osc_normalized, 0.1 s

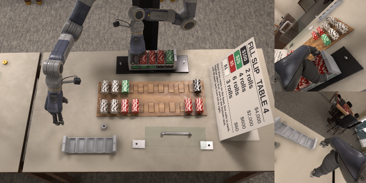R 614 -385 151, 0 0 -100, 99 -14 0, 90, tips 14 -6 124, 24 99 126, 6 99 125, -10 40 66, -21 39 59. L 275 -62 85, 0 0 -100, -100 -1 0, 60, tips 15 -10 124, 24 -85 125, 7 -85 125, -10 -42 56, -22 -41 51. Base. Camera 1061 -5 1303, -43 -3 -90, -1 100 -3

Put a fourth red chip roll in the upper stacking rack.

[0.000, 0.000, 0.000, 0.000, 0.000, 0.000, -0.88, 0.000, 0.000, 0.000, 0.000, 0.000, 0.000, 0.000, 0.000, 0.000, 0.000, 0.000, 0.000, 0.000, 0.000, 0.000, 0.000, 0.000, 0.000, 0.000, 0.000, 0.000, 0.05, 0.000, 0.000, 0.000, 0.000, 0.000, 0.000, 0.000, 0.000, 0.000, 0.000, 0.000, 0.000, 0.000, 0.000, 0.000, 0.000, 0.000, 0.000]
